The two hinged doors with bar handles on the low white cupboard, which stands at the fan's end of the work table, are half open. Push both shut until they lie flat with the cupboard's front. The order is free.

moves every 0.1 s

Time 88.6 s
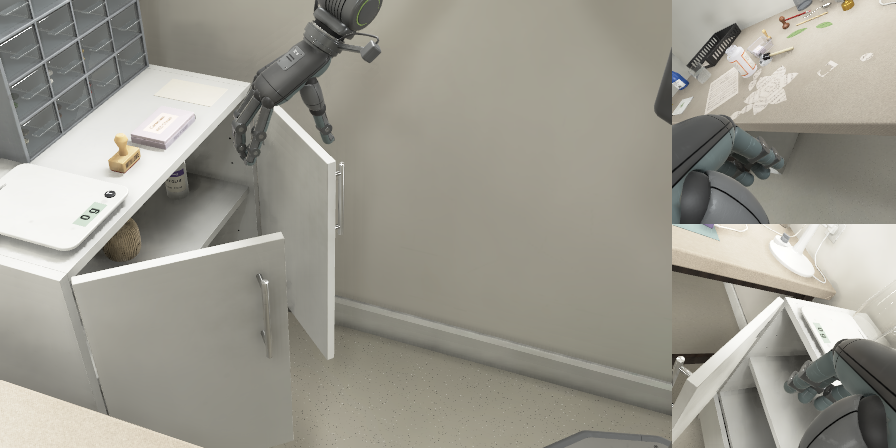C538 R483662508500600500409500458114t518487647i525624648m505625649r485625645l467623622e570582570 L504648280500600500591500542114t518513647i525376648m505376649r485375645l467377622e598640302

R502498500 L501499500
R501500493500501501500
R501503482500503503500
R499508468499506505500
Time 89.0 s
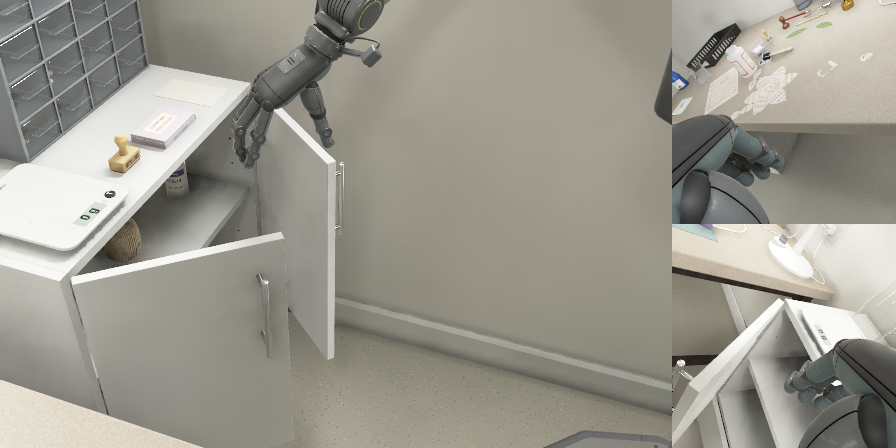C538 R483662505499600500408499460114t518487647i525624648m505625649r485625645l467623622e571585570 L504648280500600500591500542114t518513647i525376648m505376649r485375645l467377622e598640302

R497512457499509507500
R494515452498511508500
R493515450498511508500
R493515451499511508500
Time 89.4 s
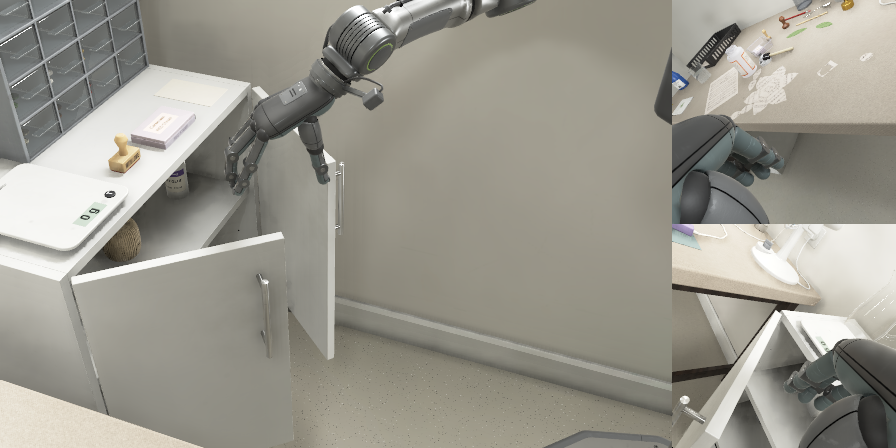C538 R480668489490599498405490471114t518487647i525624648m505625649r485625645l467623622e574613559 L504648280500600500591500542114t518513647i525376648m505376649r485375645l467377622e598640302

R494515451499511508500
R494515451499512508500
R494516452499513507500
R494516452500513507500
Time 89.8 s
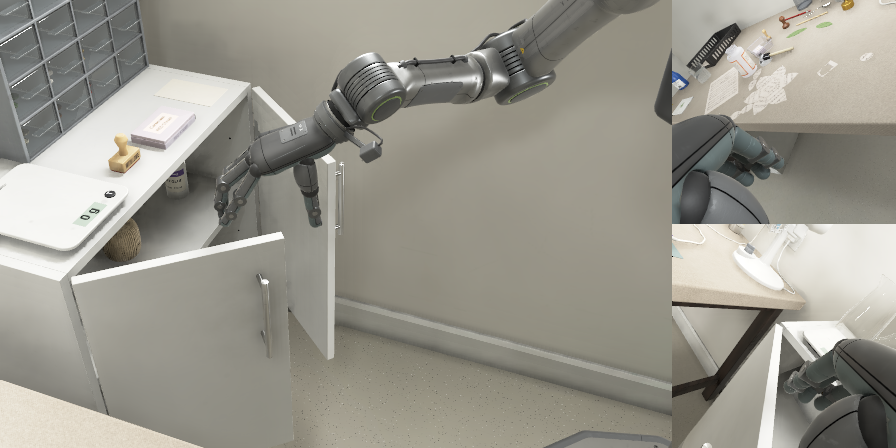C538 R478672475482598499403482484114t518487647i525624648m505625649r485625645l467623622e577640536 L504648280500600500591500542114t518513647i525376648m505376649r485375645l467377622e598640302

R494517452500513506500
R493518452500514506500
R492520452500516505500
R491522451500518504500
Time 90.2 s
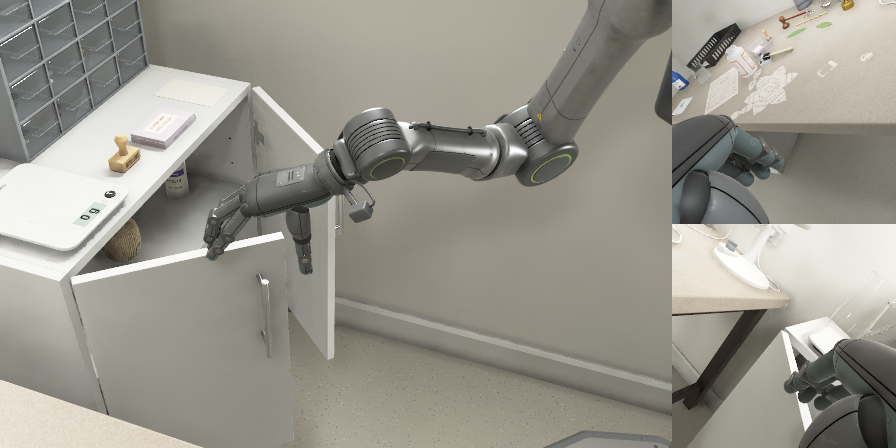C538 R475679459476597502403476500114t518487647i525624648m505625649r485625645l467623622e581659505 L504648280500600500591500542114t518513647i525376648m505376649r485375645l467377622e598640302

R491526452500520502500
R490529456500521501500
R490530465500521501500
R491528476500521501500
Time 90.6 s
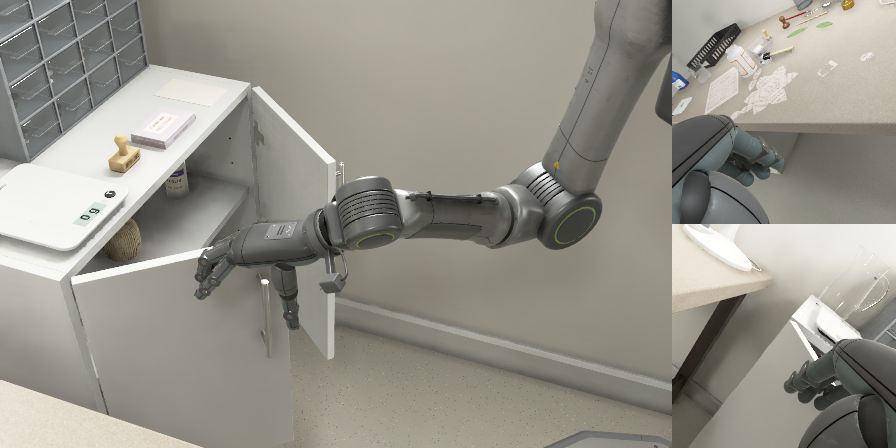C538 R471688444476597507406475523114t518487647i525624648m505625649r485625645l467623622e583665474 L504648280500600500591500542114t518513647i525376648m505376649r485375645l467377622e598640302

R493523489500519501500
R495518501500516501500
R496516515
R495515525
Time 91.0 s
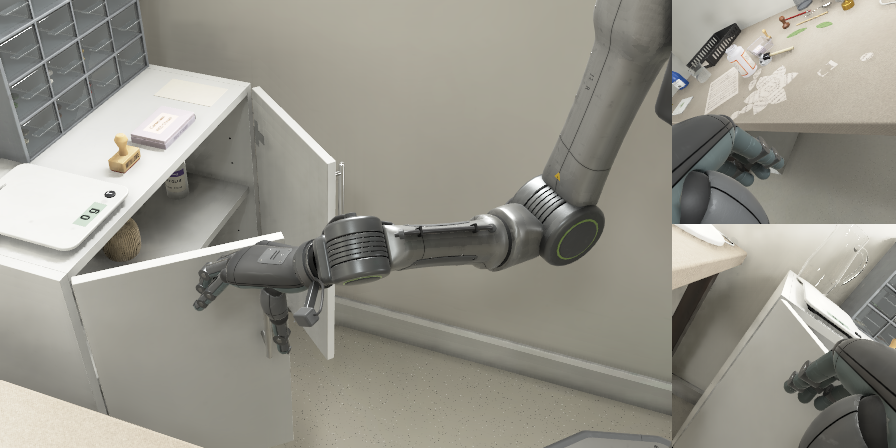C538 R469696444476597511413474541114t518487647i525624648m505625649r485625645l467623622e581665465 L504648280500600500591500542114t518513647i525376648m505376649r485375645l467377622e598640302

R494513534500500500500
R491509538
R488505540500498500500
R485502542500498500500 L501499500
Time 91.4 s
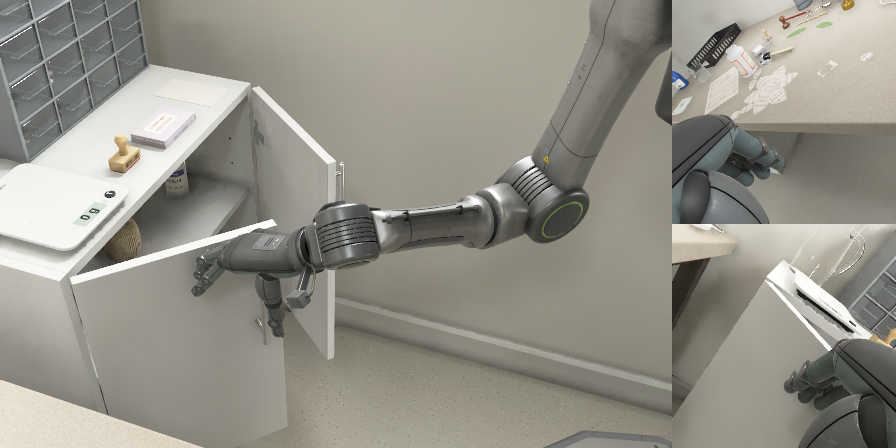C538 R465699456477597511412474540114t518487647i525624648m505625649r485625645l467623622e579664477 L504648280500600500591500542114t518513647i525376648m505376649r485375645l467377622e598640302

R482500541500497500500
R479499540
R476498537500497500500
R474498535
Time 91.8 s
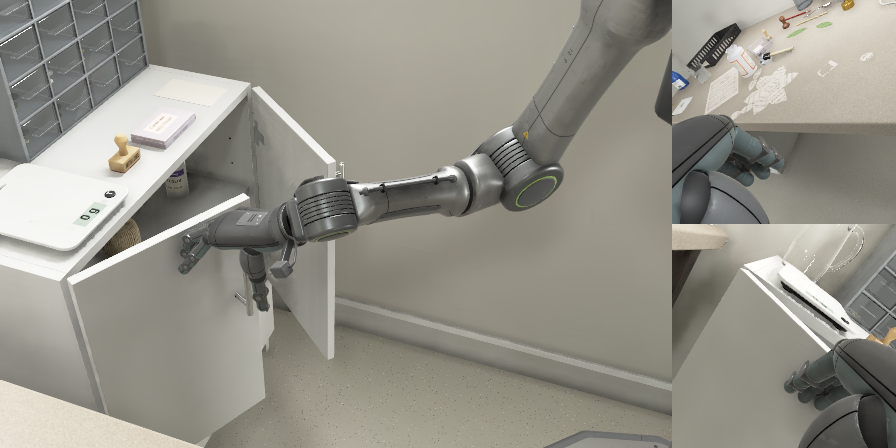C538 R458699469477597510411474537114t518487647i525624648m505625649r485625645l467623622e573661492 L504648280500600500591500542114t518513647i525376648m505376649r485375645l467377622e598640302

R472498532500497501500
R471498530
R472498526500498501500
R474498522500498500500
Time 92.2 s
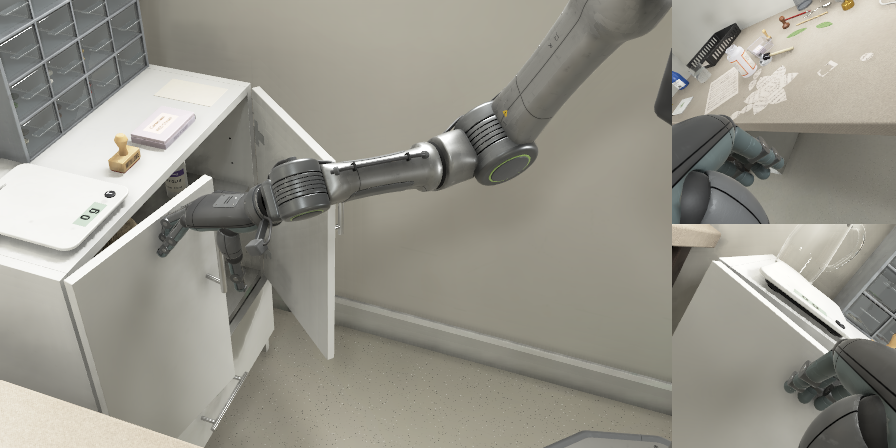C538 R448699479476597510410474535114t518487647i525624648m505624649r485625645l467623622e565656501 L504648280500600500591500542114t518513647i525376648m505376649r485375645l467377622e598640302

R477498516
R481498512500499500500
R488498507
hold
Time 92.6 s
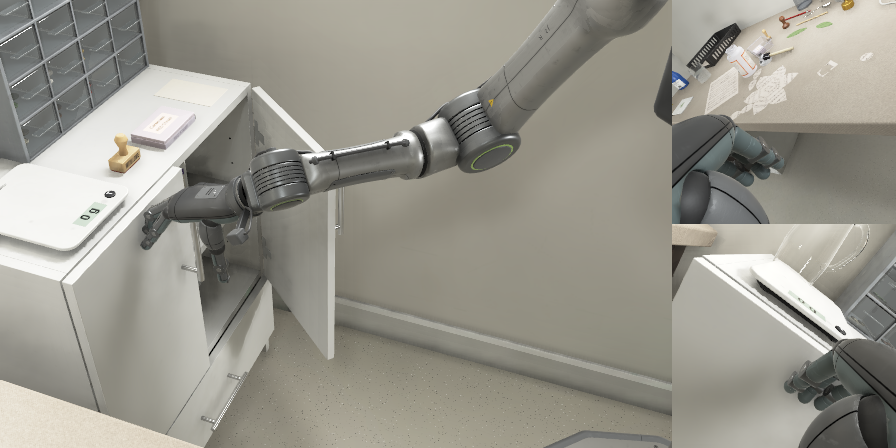C538 R442699483476597509409475534114t518487647i525624648m505625649r485625645l467623622e558652504 L504648280500600500591500542114t518513647i525376648m505375649r485375645l467377622e598640302

hold
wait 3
R502498500
hold
hold
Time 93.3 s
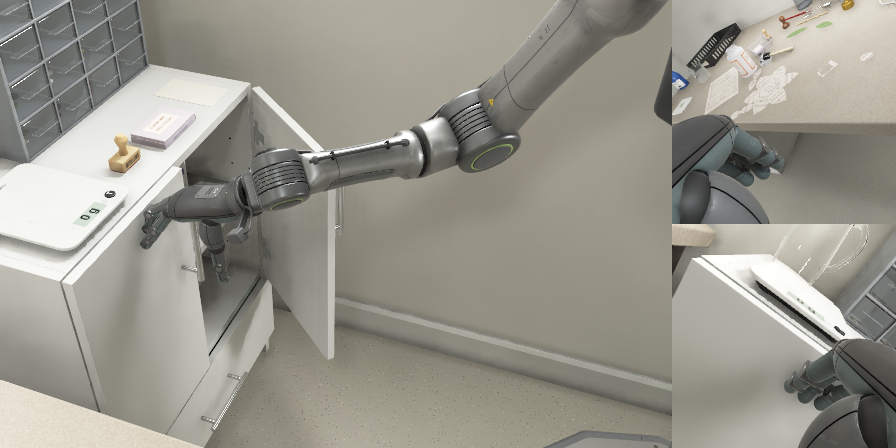C538 R442699483476597509410474534114t518487647i525624648m505625649r485625645l467623622e558652505 L504648280500600500591500542114t518513647i525376648m505376649r485375645l467377622e598640302

hold
R513494503501501503500
R525490508503502505500
R541487516504503508500
R551485524505504510500
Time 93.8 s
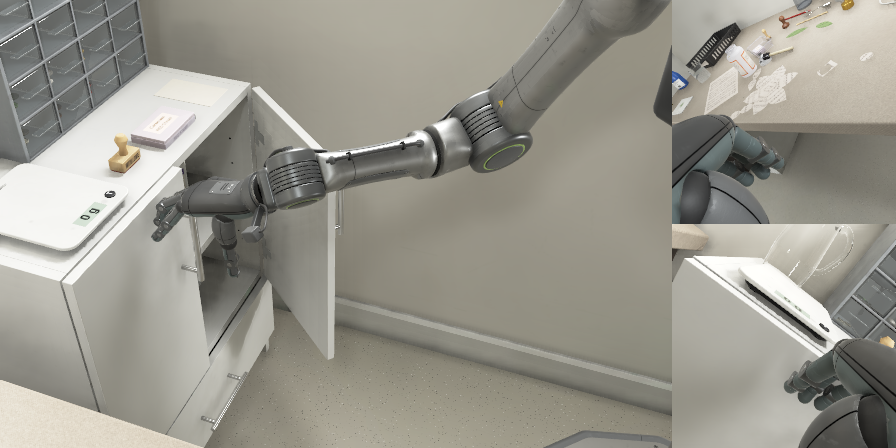C538 R448697485472595512411469535114t518487647i525624648m505625649r485625645l467623622e565654507 L504648280500600500591500542114t518513647i525376648m505376649r485375645l467377622e598640302

R557485533506505511500
R558485539506506512500
R557485543505507511500
R555486545505507511500
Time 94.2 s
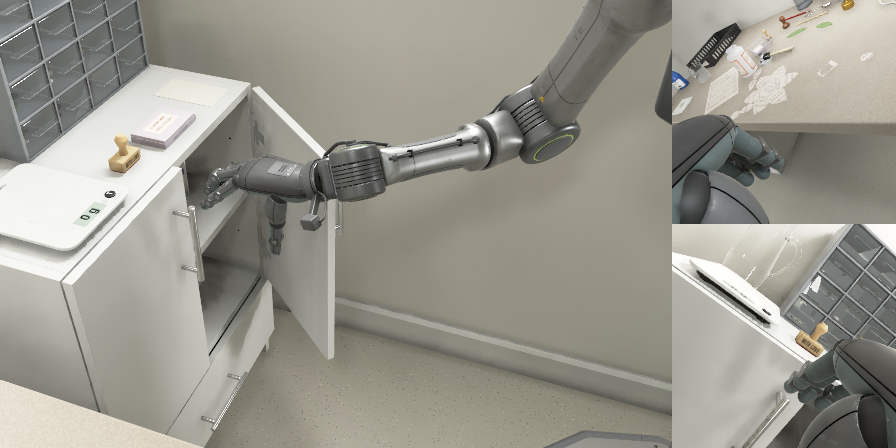C538 R466692498461590520419456538114t518487647i525624648m505625649r485625645l467623622e587655516 L504648280500600500591500542114t518513647i525376648m505376649r485375645l467377622e598640302

R554486547504507510500
R554488548504507510500
R553488550504507509500
R552490551504507509500
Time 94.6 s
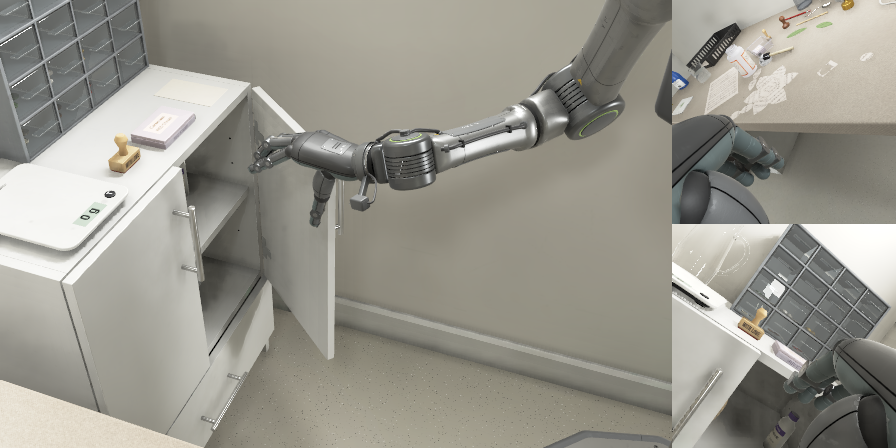C538 R481688512453584526426446542114t518487647i525624648m505625649r485625645l467623622e606649527 L504648280500600500591500542114t518513647i525376648m505376649r485375645l467377622e598640302

R550491552504506508500
R549494553503506507500
R547498555503505506500
R543503556502504504500
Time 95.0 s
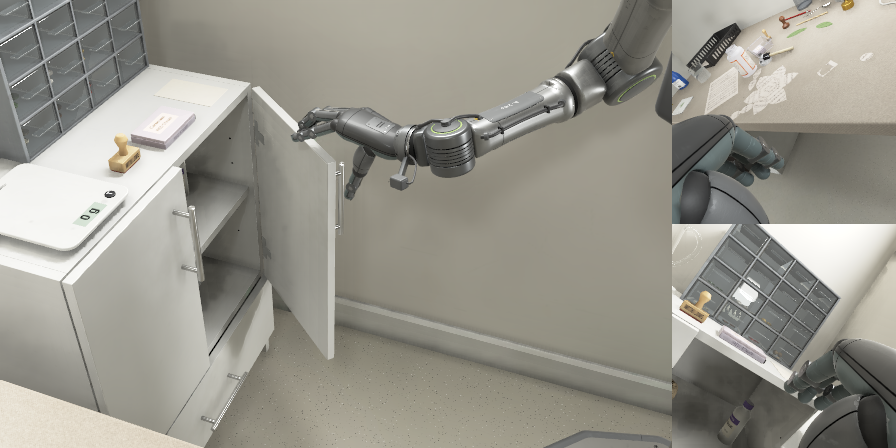C538 R500685532448578533435438545114t518487647i525624648m505625649r485625645l467623622e621639538 L504648280500600500591500542114t518513647i525376648m505376649r485375645l467377622e598640302

R537511555501502500500
R529519551500500497500
R519525541498498493500
R509527530496496491500
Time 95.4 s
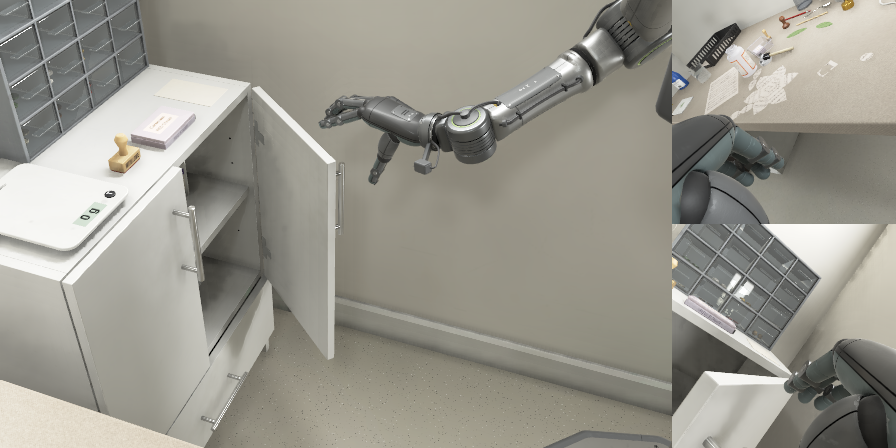C538 R510691549449579534435439545114t518487647i525624648m505625649r485625645l467623622e628628548 L504648280500600500591500542114t518513647i525376648m505376649r485375645l467377622e598640302

R500525516495494490500
R493521505495494491500
R485519492496496494500
R479517482
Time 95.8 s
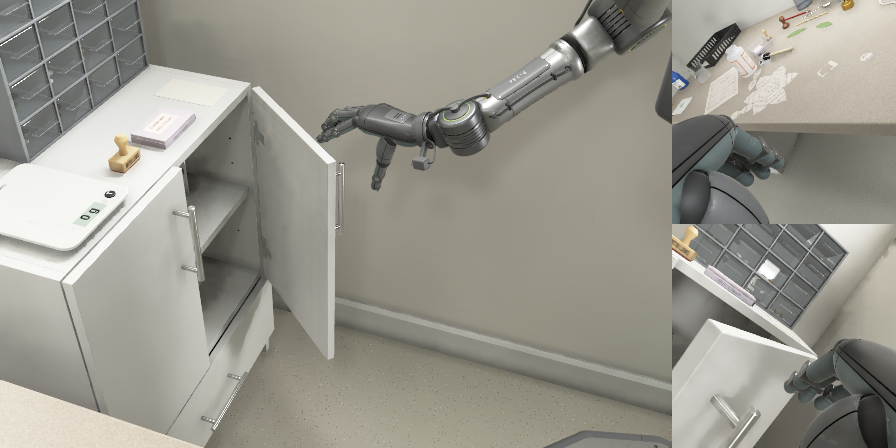C538 R509699553456586526426449543114t518487647i525624648m505625649r485625645l467623622e624625551 L504648280500600500591500542114t518513647i525376648m505376649r485375645l467377622e598640302

R472513476499501499500
R468507475500502499500
R463502475500502500500
R460500477500502500500
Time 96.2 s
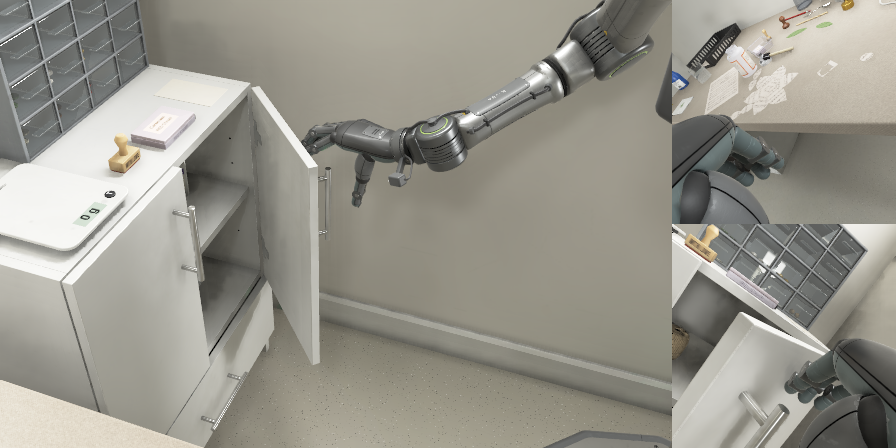C538 R498703545457587526426450545114t518487647i525624648m505625649r485625645l467623622e616634544 L504648280500600500591500542114t518513647i525376648m505376649r485375645l467377622e598640302

R458499480500502500500
R457498483500502500500
R456498487500503500500
R455498490
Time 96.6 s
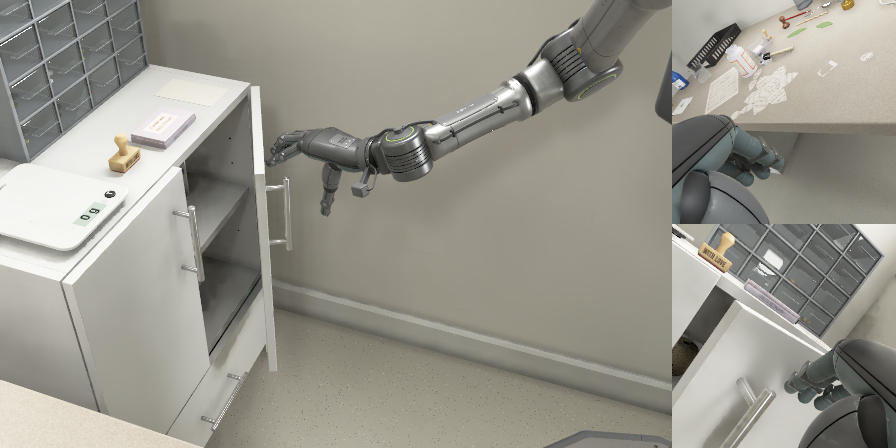C538 R484703539458587527427450547114t518487647i525624648m505625649r485625645l467623622e603641539 L504648280500600500591500542114t518513647i525376648m505376649r485375645l467377622e598640302

R456498494501503500500
R459498497
R463498500500502500500
R467498502
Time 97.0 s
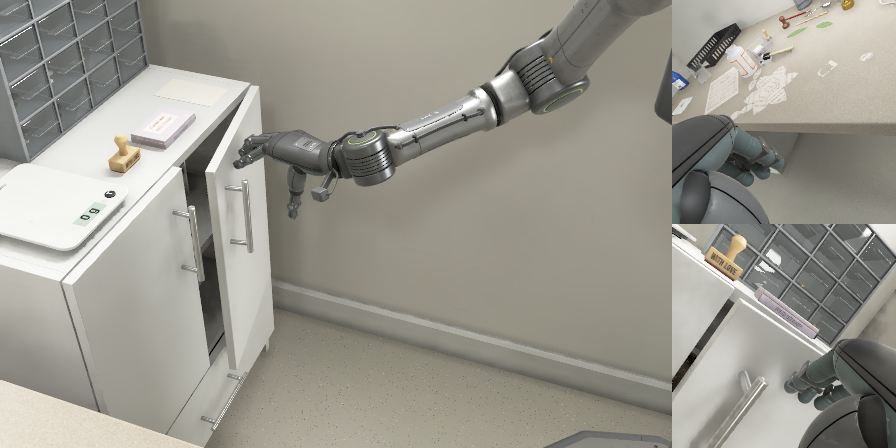C538 R469703538459587528428450549114t518487647i525624648m505625649r485625645l467623622e589644534 L504648280500600500591500542114t518513647i525376648m505376649r485375645l467377622e598640302

R472498503500501500500
R478498503
R487498502
R494497501500501501500
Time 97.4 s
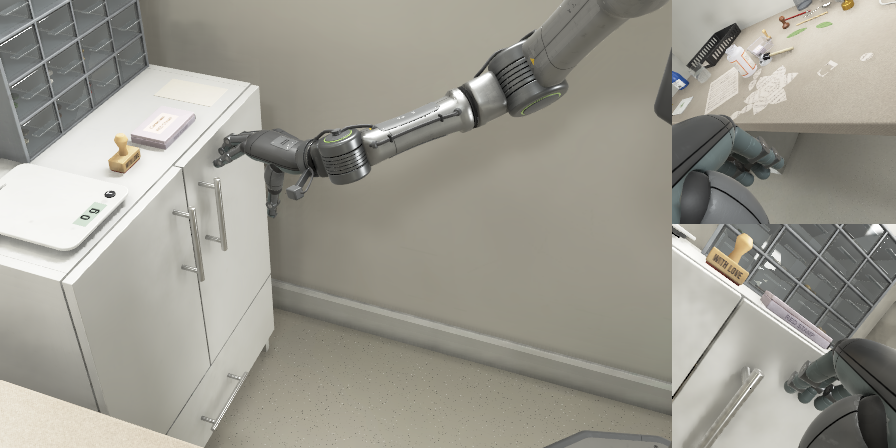C538 R460703539460587529429450550114t518487647i525624648m505625649r485625645l467623622e581644533 L504648280500600500591500542114t518513647i525376648m505376649r485375645l467377622e598640302

hold
hold
hold
hold
R511498496
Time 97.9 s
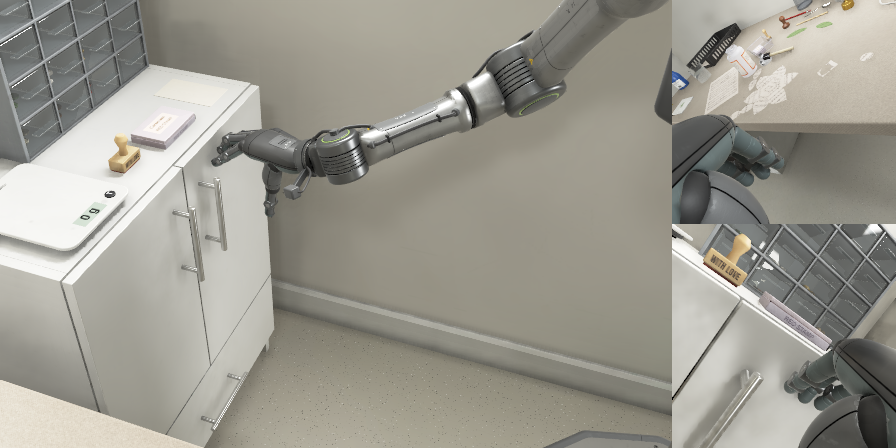C538 R460703539459587529430450550114t518487647i525624648m505625649r485625645l467623622e581644532 L504648280500600500591500542114t518513647i525376648m505376649r485375645l467377622e598640302

R521497492
R535495488
R543491485
R549486482
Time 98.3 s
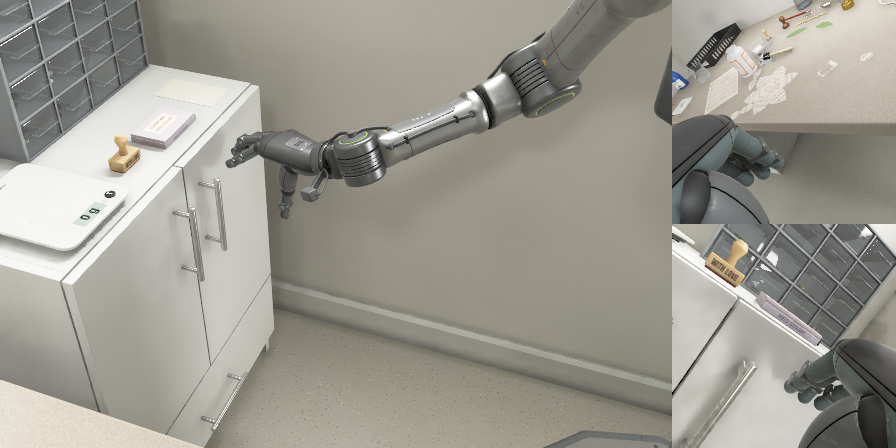C538 R469702536459587529430450550114t518487647i525624648m505625649r485625645l467623622e589645533 L504648280500600500591500542114t518513647i525376648m505376649r485375645l467377622e598640302

R552482480
R550478481
R546477483
R537478487
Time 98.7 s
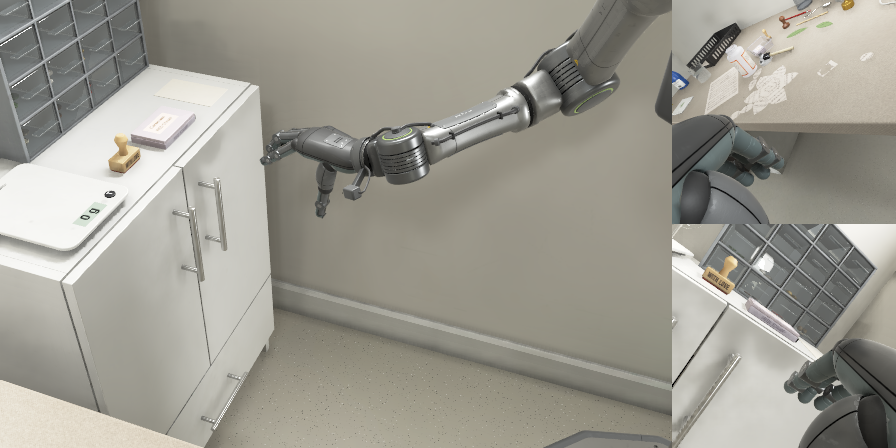C538 R486695529459586529430450550114t518487647i525624648m505625649r485625645l467623622e604644535 L504648280500600500591500542114t518513647i525376648m505376649r485375645l467377622e598640302

R528481490
R517487494
R509493496
hold
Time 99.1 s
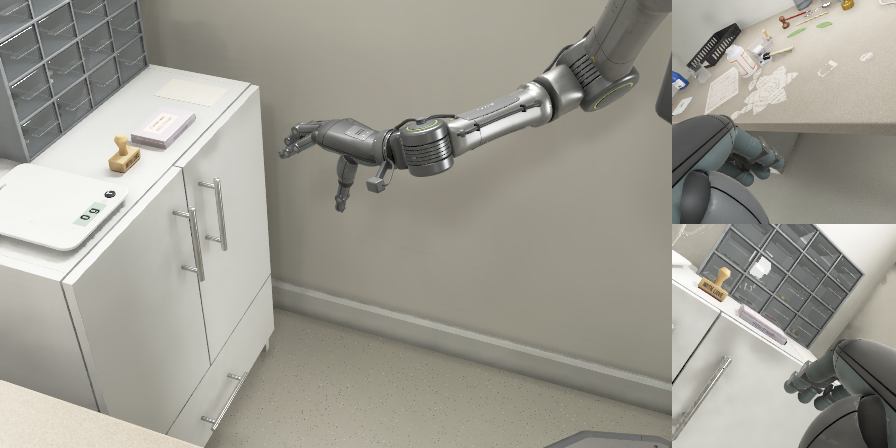C538 R493691527459586529430450550114t518487647i525624648m505625649r485625645l467623622e611643536 L504648280500600500591500542114t518513647i525376648m505376649r485375645l467377622e598640302

hold
R501499500
hold
hold
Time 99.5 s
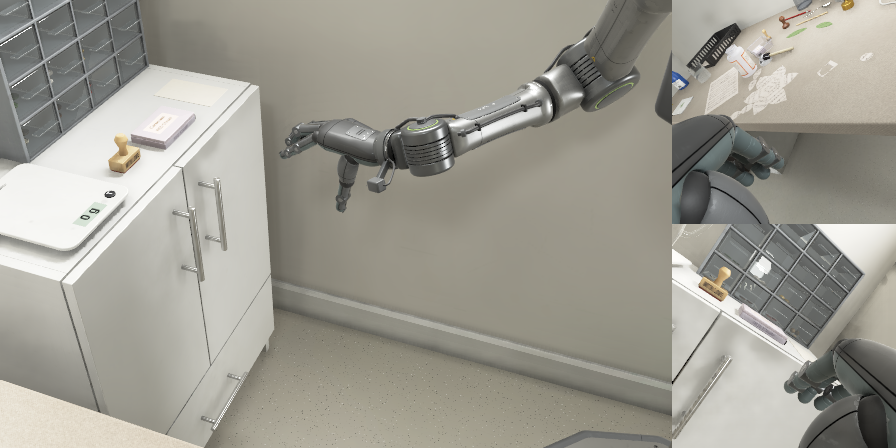C538 R493691527459587529430450550114t518487647i525624648m505625649r485625645l467623622e611643536 L504648280500600500591500542114t518513647i525376648m505376649r485375645l467377622e598640302

hold
hold
hold
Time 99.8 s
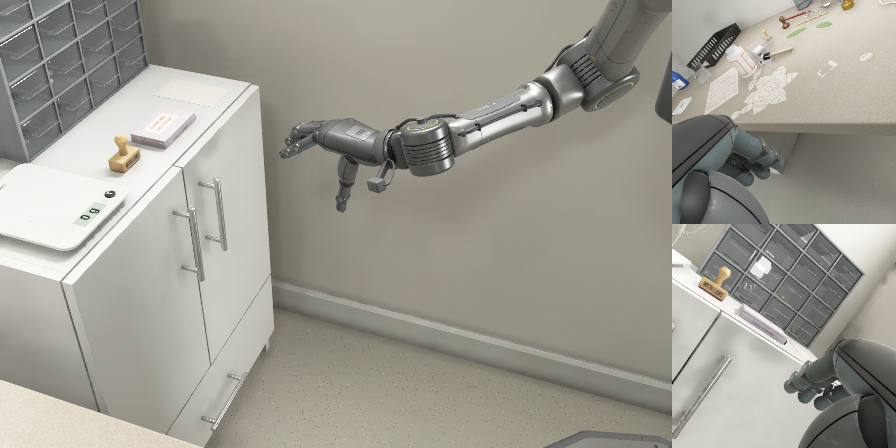C538 R493691527459587529430450550114t518487647i525624648m505625649r485625645l467623622e611643536 L504648280500600500591500542114t518513647i525376648m505376649r485375645l467377622e598640302

hold
hold
hold
hold
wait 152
done
